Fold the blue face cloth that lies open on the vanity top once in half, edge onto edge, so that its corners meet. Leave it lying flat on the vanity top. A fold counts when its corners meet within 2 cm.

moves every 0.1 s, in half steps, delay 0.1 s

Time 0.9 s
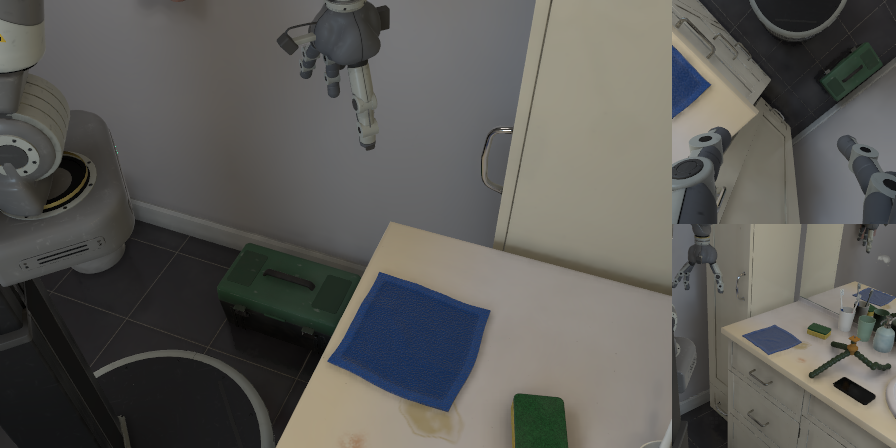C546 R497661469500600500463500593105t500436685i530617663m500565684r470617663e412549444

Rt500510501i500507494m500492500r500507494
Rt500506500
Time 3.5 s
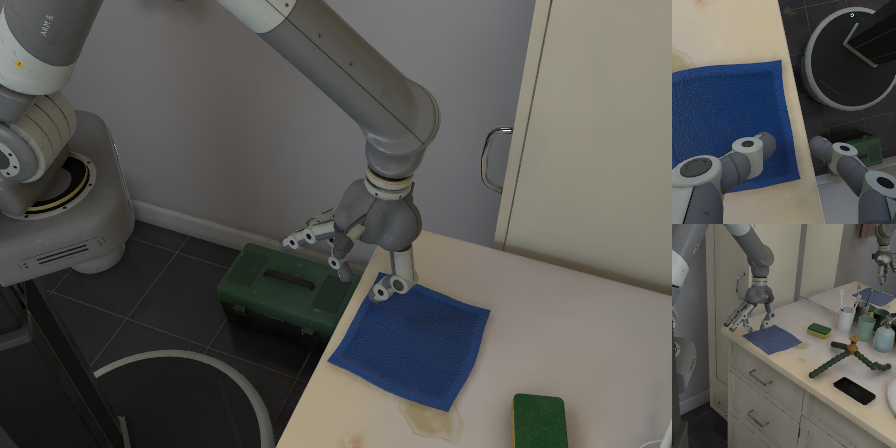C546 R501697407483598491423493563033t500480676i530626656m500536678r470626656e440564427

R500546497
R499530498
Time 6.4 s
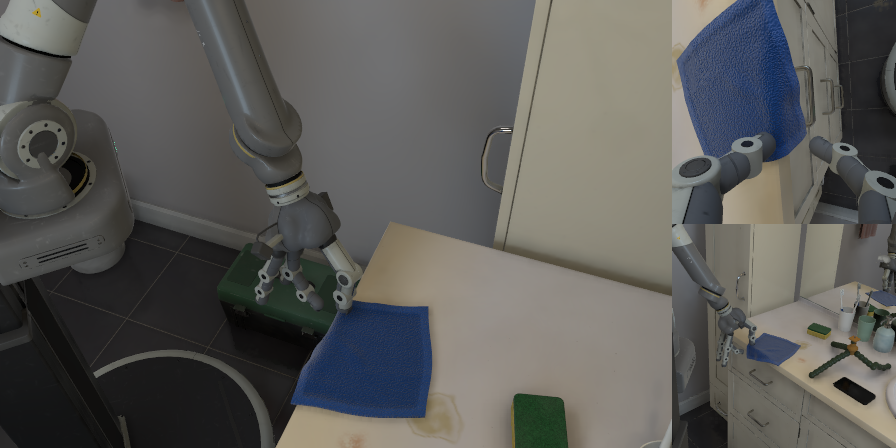C546 R488710412529587460425547547034t500479676i530626656m500536678r470626656e431567479

hold
hold
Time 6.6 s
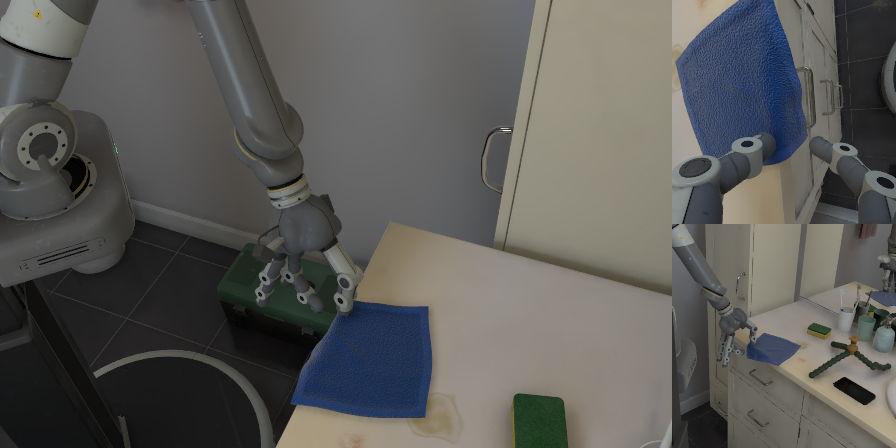C546 R488710412529587460425546547034t500479676i530626656m500536678r470626656e431567478

hold
hold
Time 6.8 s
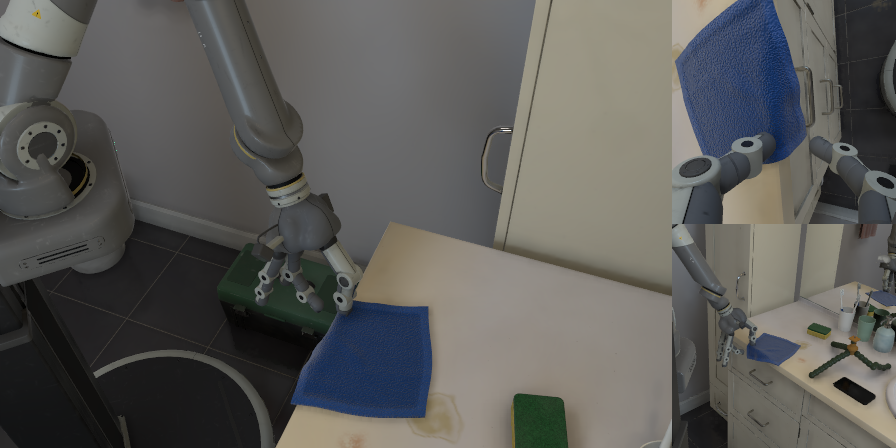C546 R488710412528587460425546547034t500479676i530626656m500536678r470626656e431567478

hold
hold
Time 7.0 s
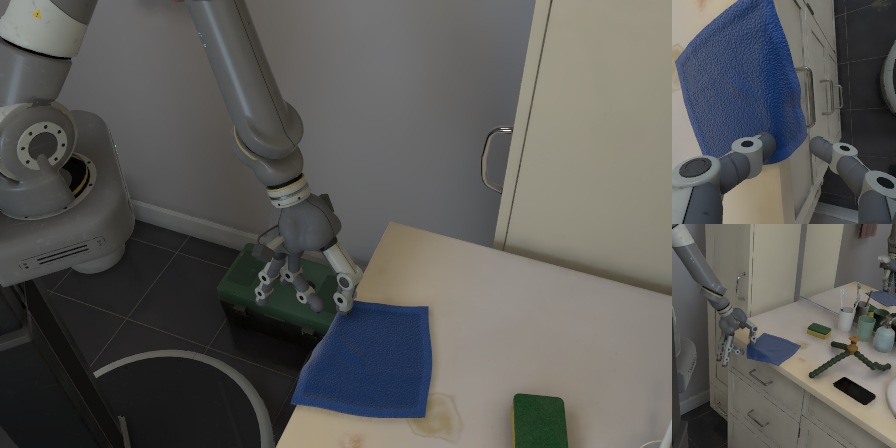C546 R488710412528587460425546547034t500479676i530626656m500536678r470626656e431567478

R502500499
R503502497498500501500
R503502497
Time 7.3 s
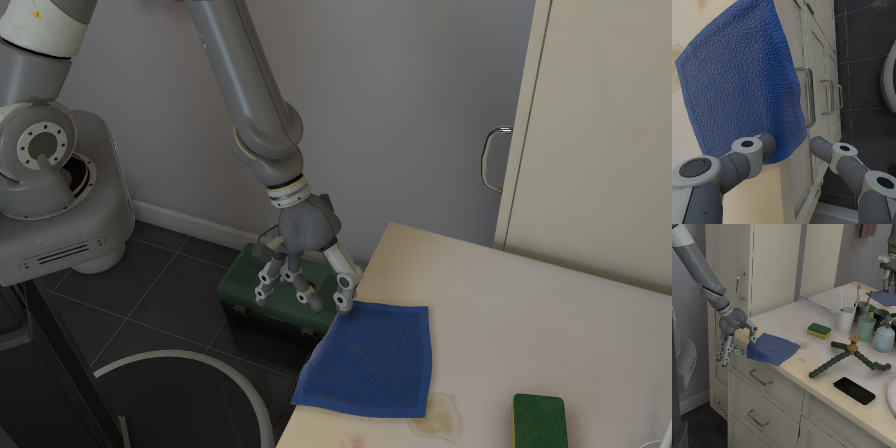C546 R488710412528587460425546547034t500479676i530626656m500536678r470626656e431567478

R503502497
R514500527505492509500
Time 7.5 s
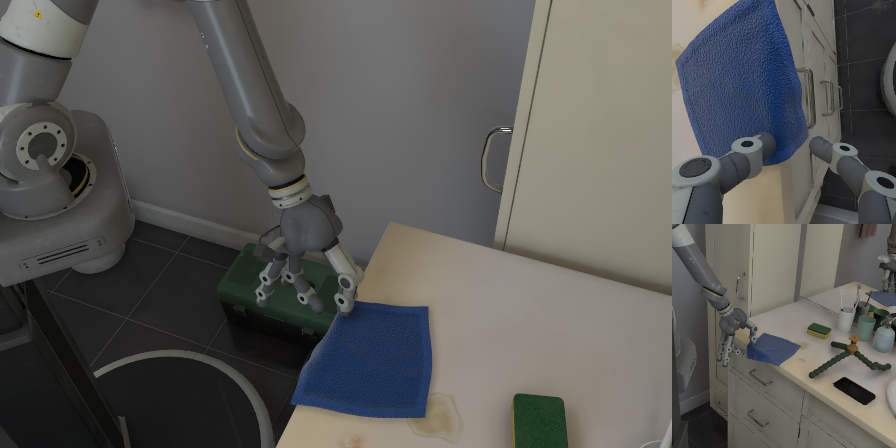C546 R488710412528587459425546547034t500479676i530626656m500536678r470626656e432567478

R533486566511482520500
R539480589514478527500
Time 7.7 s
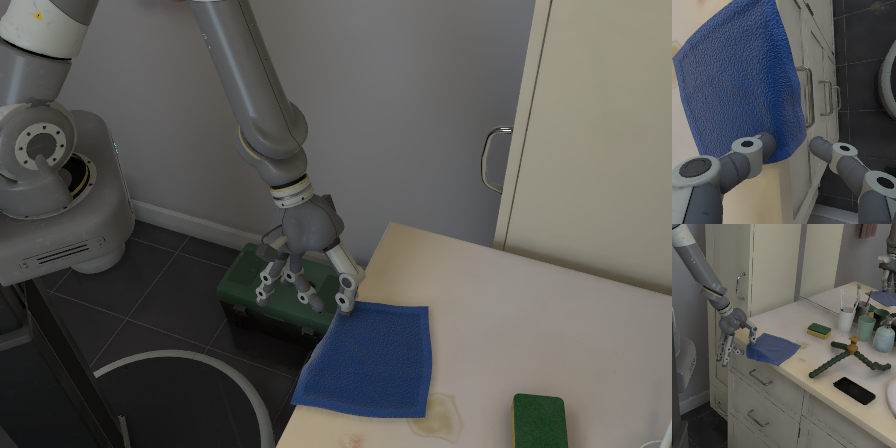C546 R490711416526589462421542545034t500479676i530626656m500536678r470626656e432562466

R535490616519476536500
R532498613526480541500
